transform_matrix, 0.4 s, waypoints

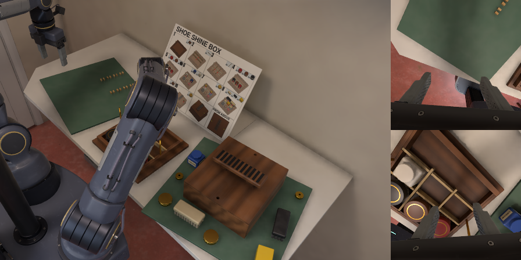R 444 -7 1017, 0 0 -100, 72 -70 0, 56. L 356 407 1119, 0 0 -100, 26 -97 0, 80. Base. Camera -108 -627 1825, 55 44 -71, 66 -75 5
right matrix: 0.696 0.718 0.000 0.444 0.718 -0.696 0.002 -0.007 0.002 -0.001 -1.000 1.017; gripper: 0.056
left matrix: 0.965 0.262 -0.002 0.356 0.262 -0.965 -0.001 0.407 -0.003 0.000 -1.000 1.119; gripper: 0.080
base: 0.000 0.000 0.000

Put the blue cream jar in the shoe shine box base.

right matrix: 0.676 0.736 -0.001 0.482 0.736 -0.676 -0.001 -0.151 -0.001 0.001 -1.000 1.009
left matrix: 0.965 0.263 -0.002 0.356 0.263 -0.965 0.000 0.407 -0.002 -0.001 -1.000 1.119
